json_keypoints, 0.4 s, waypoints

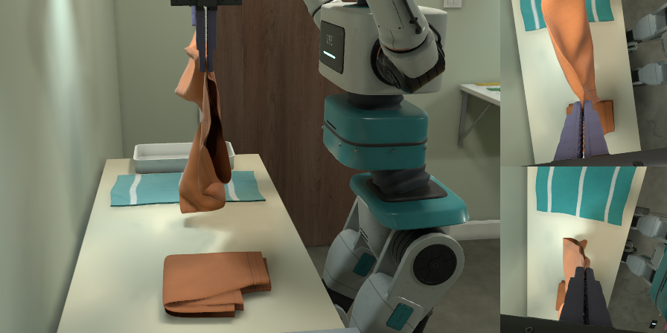R 431 -116 1218, 0 17 -99, -100 0 0, 2. L 431 156 1158, 0 -17 -98, -100 0 0, 4. Base. Camera 512 1385 1344, -13 -94 -30, -99 13 0
{"right": {"points": [431.2, -137.0, 1336.0, 442.3, -116.5, 1217.8, 419.8, -116.5, 1217.8]}, "left": {"points": [431.0, 176.7, 1276.1, 419.4, 155.6, 1157.9, 443.1, 155.7, 1157.9]}, "base": [0.0, 0.0, 0.000]}

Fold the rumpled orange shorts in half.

{"right": {"points": [430.5, -135.8, 1336.5, 441.3, -115.8, 1218.2, 420.0, -116.1, 1218.1]}, "left": {"points": [431.0, 178.4, 1276.0, 418.2, 155.7, 1158.1, 444.2, 155.7, 1158.2]}, "base": [0.1, 0.0, 0.000]}
